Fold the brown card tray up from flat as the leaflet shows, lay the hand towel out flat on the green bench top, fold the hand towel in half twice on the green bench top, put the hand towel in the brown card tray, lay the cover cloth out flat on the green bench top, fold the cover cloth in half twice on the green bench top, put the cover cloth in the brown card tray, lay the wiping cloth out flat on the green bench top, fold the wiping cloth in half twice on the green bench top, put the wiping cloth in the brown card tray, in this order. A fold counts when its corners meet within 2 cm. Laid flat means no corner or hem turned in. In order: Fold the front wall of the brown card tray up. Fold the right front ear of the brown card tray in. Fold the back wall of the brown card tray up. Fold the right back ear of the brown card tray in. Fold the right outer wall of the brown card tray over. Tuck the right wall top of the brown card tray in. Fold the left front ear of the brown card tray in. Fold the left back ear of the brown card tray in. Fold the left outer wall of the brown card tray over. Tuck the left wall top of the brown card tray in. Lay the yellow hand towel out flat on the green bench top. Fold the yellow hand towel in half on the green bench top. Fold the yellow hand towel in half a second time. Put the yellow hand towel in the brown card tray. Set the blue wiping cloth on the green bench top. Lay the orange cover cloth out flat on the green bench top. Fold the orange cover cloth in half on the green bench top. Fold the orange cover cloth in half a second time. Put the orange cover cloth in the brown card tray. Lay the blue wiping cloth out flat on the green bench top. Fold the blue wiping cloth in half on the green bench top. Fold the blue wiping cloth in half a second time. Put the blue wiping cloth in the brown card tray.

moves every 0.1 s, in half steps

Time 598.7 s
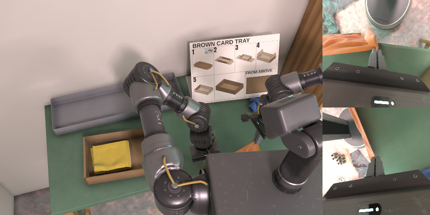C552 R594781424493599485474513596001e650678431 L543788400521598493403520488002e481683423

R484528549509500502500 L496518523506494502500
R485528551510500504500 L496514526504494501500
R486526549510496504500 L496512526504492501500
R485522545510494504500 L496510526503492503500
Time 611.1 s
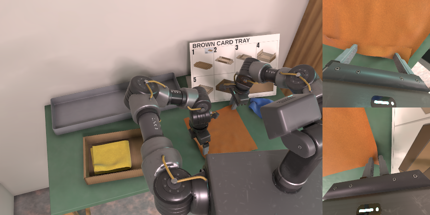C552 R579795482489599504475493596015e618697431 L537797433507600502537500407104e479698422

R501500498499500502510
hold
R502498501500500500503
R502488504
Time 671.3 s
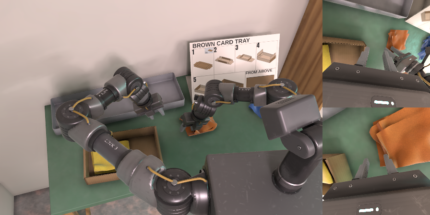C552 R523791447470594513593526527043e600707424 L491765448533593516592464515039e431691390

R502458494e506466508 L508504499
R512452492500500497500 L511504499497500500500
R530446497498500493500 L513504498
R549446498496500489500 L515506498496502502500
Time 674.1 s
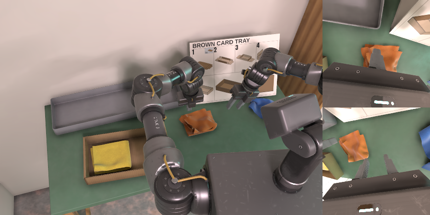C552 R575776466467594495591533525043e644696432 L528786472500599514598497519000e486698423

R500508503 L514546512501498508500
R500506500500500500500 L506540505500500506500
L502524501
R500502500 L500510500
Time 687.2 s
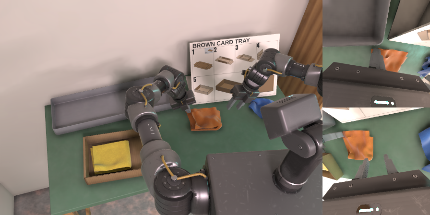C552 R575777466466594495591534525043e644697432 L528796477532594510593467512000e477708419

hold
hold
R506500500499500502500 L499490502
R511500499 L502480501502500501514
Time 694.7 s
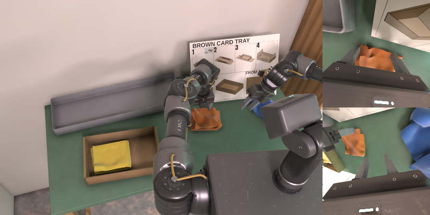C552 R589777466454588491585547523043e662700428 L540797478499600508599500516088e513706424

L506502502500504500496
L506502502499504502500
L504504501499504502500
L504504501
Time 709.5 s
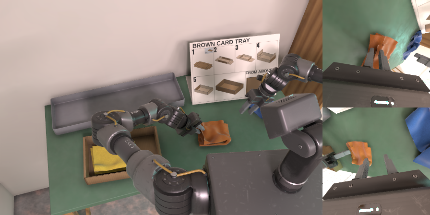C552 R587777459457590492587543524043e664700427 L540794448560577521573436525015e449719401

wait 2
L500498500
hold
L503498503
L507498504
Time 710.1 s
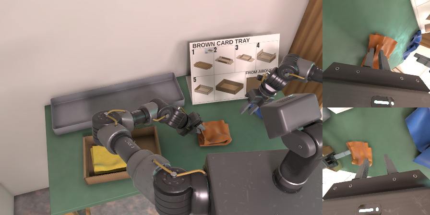C552 R587777459457590492587543524043e664700427 L541794448560577521573436525015e449719402

L510498504
L510500504
hold
L503500500
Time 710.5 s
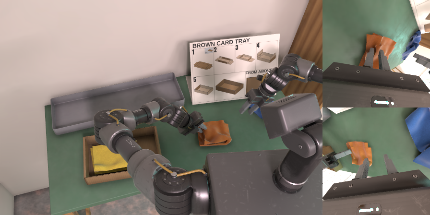C552 R588777459457590492587543524043e664700427 L542794449560577521573436525015e451719403

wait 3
L500502500500500500496
L498502499500500500493
L497504497
L497504497500500500488
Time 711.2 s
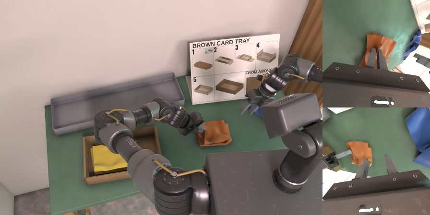C552 R588777459457590492587543524043e664700427 L542794449560577521573436525006e451719402

L496504499
L496504499
hold
hold
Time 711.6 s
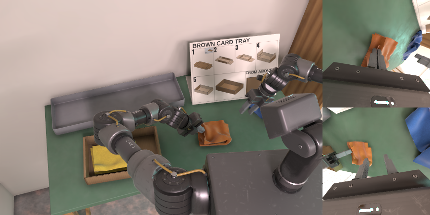C552 R587777459457590492587543524043e664700427 L541795448560577521573436525002e450719402

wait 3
L500496500
L499492502
L497490503
L495488503
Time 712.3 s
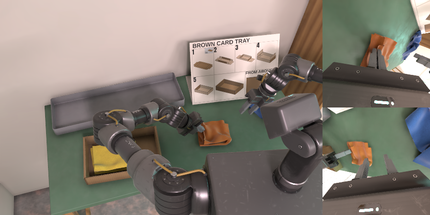C552 R587777459457590492587543524043e664700427 L541794449560577521573436525002e450719402

L493490505500502500500e496484505
L492492506
L491494511500504500500
L488494514500506500500
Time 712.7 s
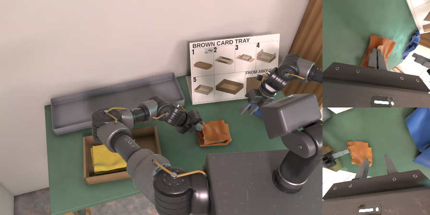C552 R587777459457590492587543524043e664700427 L540792450561577520573436524002e449716403

L488498516500506500500
L490504515500506500500
L492506512
L494506510500504500500
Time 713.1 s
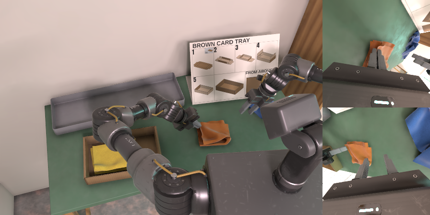C552 R587777459457590492587543524043e664700427 L537792453562577518574436521002e450715403

L496506507
L498504506500502500500
hold
hold
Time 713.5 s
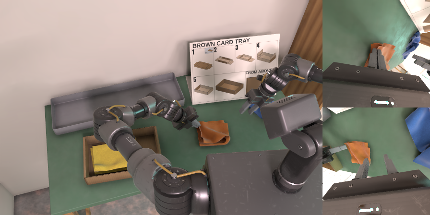C552 R587777459457590492587543524043e664700427 L537793454562577517574436520002e451716404

L500500500
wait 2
L499502502
L495504503
L493506505
L495504503500502500514
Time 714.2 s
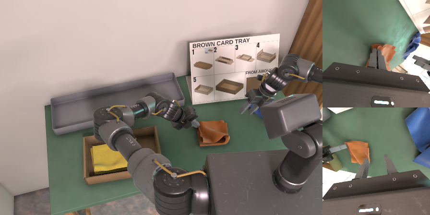C552 R588777459457590492587543524043e664700427 L536794455562577517574436520002e451716404

L499502502500502500506
L502498501500500500512
L506494502
L506490502499500502511
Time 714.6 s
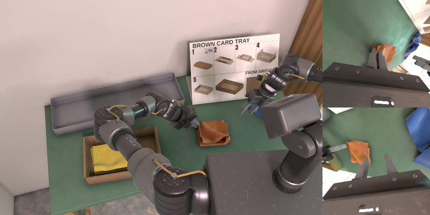C552 R587777459457590492587543524043e664700427 L536794455562577517574436520005e451716404

L500490500500500503500
L490490496499500504503
L484488491498500509500
L481484489498502514506
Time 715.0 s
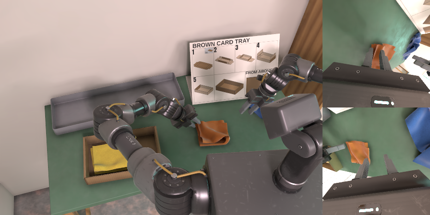C552 R587777459457590492587543524043e664700427 L535792455559579516576439521019e451713405

L478478483499504520500
L476470479496506526507
L480464474495506530500
L487462473494506532504
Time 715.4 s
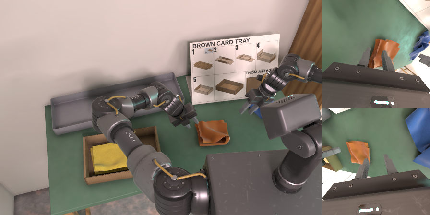C552 R587777459457590492587543524043e664700427 L530786451546588513586452519032e451705407

L493468475495506527500
L496474480496504520500
L499486489498502511500
hold
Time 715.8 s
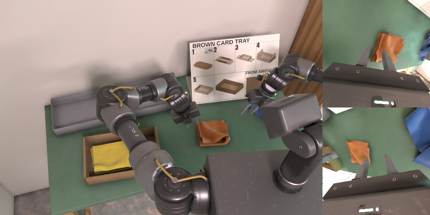C552 R588777459457590492587543524043e664700427 L529781447533594510592466518036e455698411

hold
hold
hold
hold
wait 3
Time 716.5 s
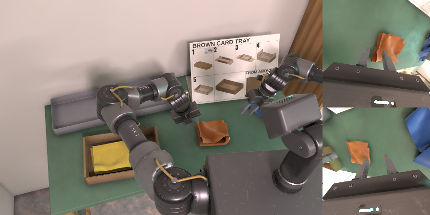C552 R587777459457590492587543524043e664700427 L529781447533594509592466518036e456698411

L509502508500504494490
L517506517499508486475
L525514527500510476500
L529522531501512472474
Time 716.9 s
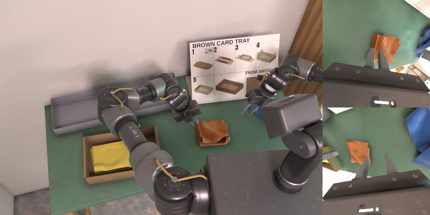C552 R588777459457590492587543524043e664700427 L532782450541591507590458514012e456700411

L529530531502510473500
L527534526504508474500
L522536517503506479500
L516534509502502483500
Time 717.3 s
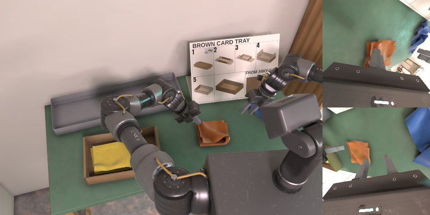C552 R588777459457590492587543524043e664700427 L538790455558581505581442507000e457709410

L510530504501500490500
L506526502501500496500
L503520503501500498500
L503514500
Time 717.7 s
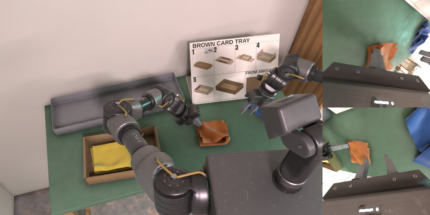C552 R587777459457590492587543524043e664700427 L539794456561579505579439507000e458714409

L501510498499500510500
L501506498499500523500
L501504498498500533500
L501504498497500534500e552462535
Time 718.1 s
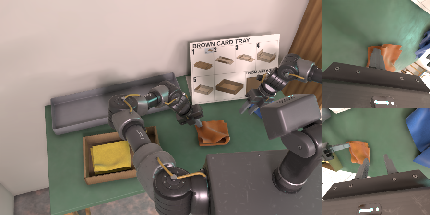C552 R587777459457590492587543524043e664700427 L539796456548588505588452507000e463711413

L501504498495500536500
L500504500495500536500
L500506500497500537500
L500506500498500536500
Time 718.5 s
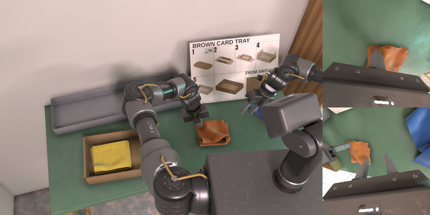C552 R588777459457590492587543524043e664699427 L539796456528596502596472508000e476705420

L500506500498500533500
L501506498498500530514
L504504501499500523509
L507502501498500514518
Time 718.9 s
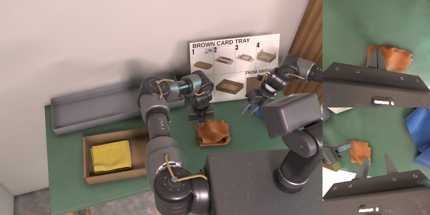C552 R588777459457590492587543524043e664699427 L540797456507600501599493509008e489701423

L510502501499500507500
L511504499499500504515
L513504501
L513504501499500502510
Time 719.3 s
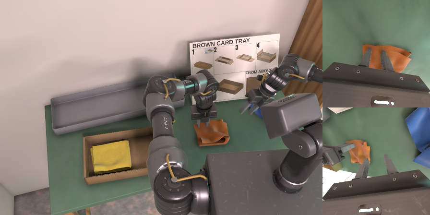C552 R587777459457590492587543524043e664699427 L542797456504600501600496509035e494701424

L514502499499500502500
L514502499500500503510
L513502501
L511502502500500500510
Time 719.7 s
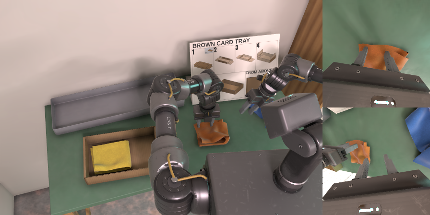C552 R588777459457590492587543524043e664699427 L545797456502600501600498509055e498701424

L513502501
L513502501500500500510
L514502502
L513502501500500500510
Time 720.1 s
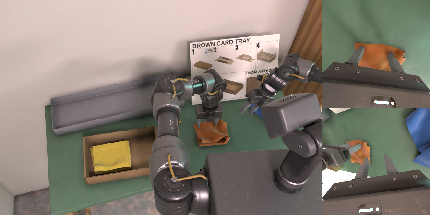C552 R588777459457590492587543524043e664699427 L547797456501600500600499509068e501701425

L514502499
L513502501500500500508
L513502501
L510504501
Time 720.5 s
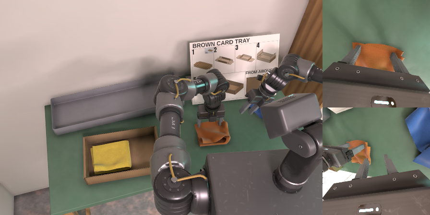C552 R587777459457590492587543524043e664699427 L550797456501600500600499509086e504702425

hold
L506502500
L503502500
hold
hold
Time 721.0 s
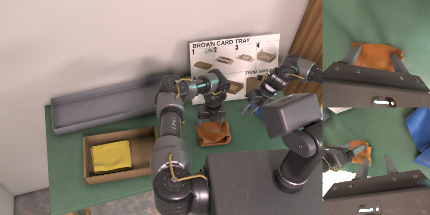C552 R588777459457590492587543524043e664699427 L550797456501600500600499509086e505702425

hold
L504502501500500500509
L507502501500500500517
L510502501500500497500
L510502501
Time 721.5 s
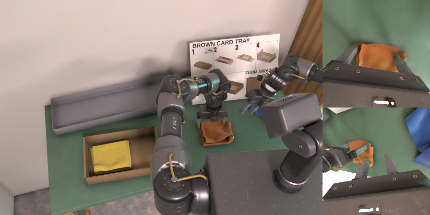C552 R588777459457590492587543524043e664699427 L552797457501600500600499509103e506702425

L507498501501500493500
L503492500501500487492
L497480500502500489500
L493470499500500494490
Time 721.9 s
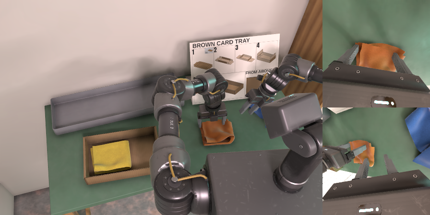C552 R588777459457590492587543524043e664699427 L552796457507600500599493509097e501702425

L484472497500500500484
L473484492500498503465
L455494488500496503500
L444500485500496506480
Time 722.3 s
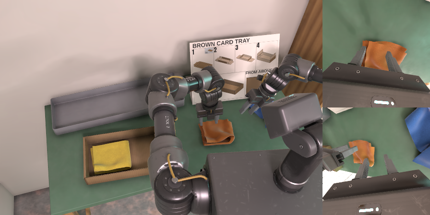C552 R588777459457590492587544524043e664699427 L548791456507600501599493509058e495699424

L441500486500496506500
L452498488500496506500
L473496492499498504500
hold
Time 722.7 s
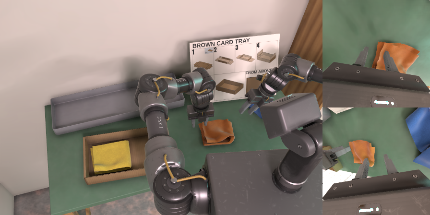C552 R587777459457590492587543524043e664699427 L538791453503600502599496512045e488698424

hold
hold
hold
hold
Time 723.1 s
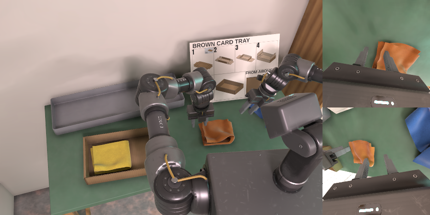C552 R588777459457590492587543524043e664699427 L537791453503600501599497512045e488698424

L505504510500502497485
L511510518500502494478
L511514518500502494500
L509514514501502496500
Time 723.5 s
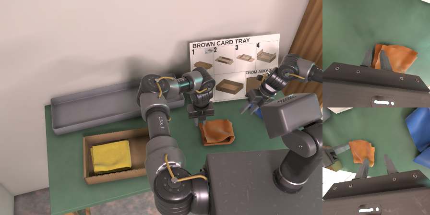C552 R588777459457590492587543524043e664699427 L539792455505600501599495511023e489699424

L509516508
L507518504
L503518500
L500514500
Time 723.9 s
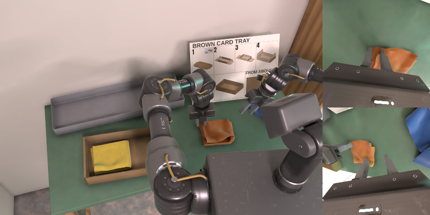C552 R588777459457590492587543524043e664699427 L540796457506600501599494510023e491702424

hold
L500502500500500500496
L498500499
L497500500500500500490
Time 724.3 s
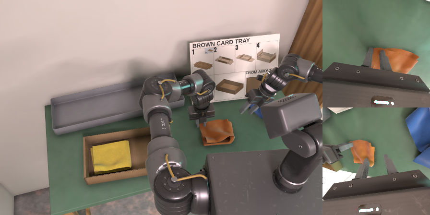C552 R587777459457590492587543524043e664699427 L540797457506600501599494510019e491702424

hold
L494500500500500500497
hold
L496500499
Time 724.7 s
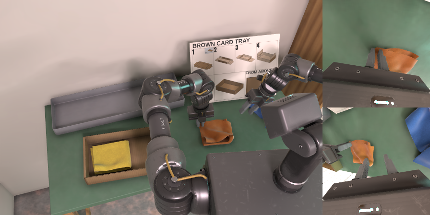C552 R588777459457590492587543524043e664699427 L539797457506600501599494510010e490702423

L497500500
hold
hold
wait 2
L500492500
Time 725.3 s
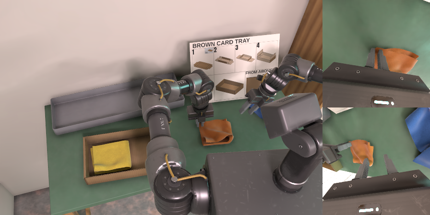C552 R588777459457590492587543524043e664699427 L539797457506600501599494510010e490702423

L501486498500500500509
L504484495
L508488491499498502530
L513492488
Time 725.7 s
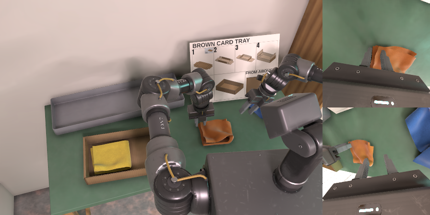C552 R587777459457590492587543524043e664699427 L540794456506600501599494511033e490701424

L519496485500498503500
L515498489
hold
hold
